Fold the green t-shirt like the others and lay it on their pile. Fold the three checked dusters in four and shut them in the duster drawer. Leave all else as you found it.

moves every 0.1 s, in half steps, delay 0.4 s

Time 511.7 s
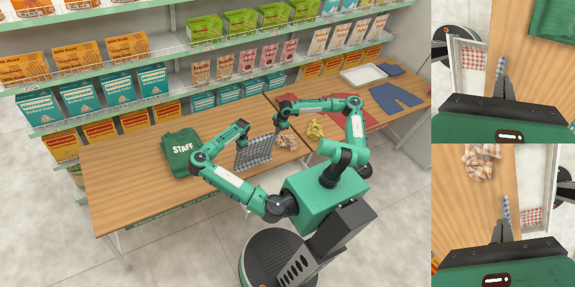C550 R608824544498600496543497410002e702758540 L545831514501600498458502591002e488765441

R481532536498500498500 L481528536498500498500
R485532536498500498500 L483530536498500498500
R485532538498500498500 L482530534e520514529
R483534538 L484532534498500500500
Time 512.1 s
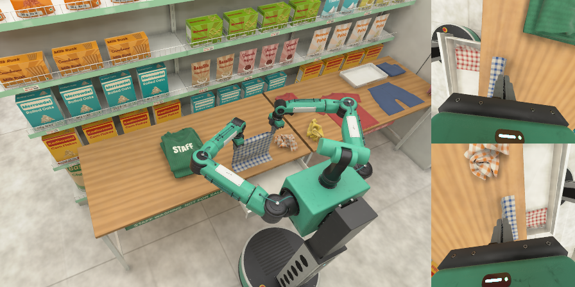C550 R604831553499600493543494410002e696762541 L541839522502600495458505591002e491769446

R483534536 L484532534
R483534536500500500500 L486534531
R483534536498500498500 L484534532500500500500
R484532534e455522499 L484534532498500498500
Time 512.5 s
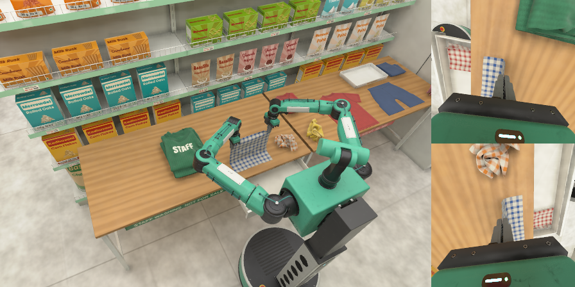C550 R600839562500600491543491410002e690766542 L537846530503600493458508590002e494774451

R485532536 L484532532e529526531
R483530536500500500500 L486532531e531522533
R484528534 L486526531
R489528527 L489528525500500500500
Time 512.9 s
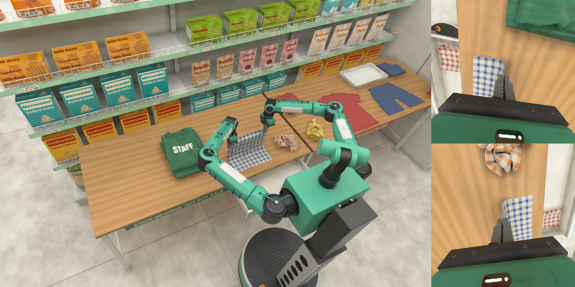C550 R596847570501599489543490410002e682772543 L533854538504600491458509590002e498778456

R491518518 L491518518
R494512511500498500500 L494512511
R497504505 L497506505
hold
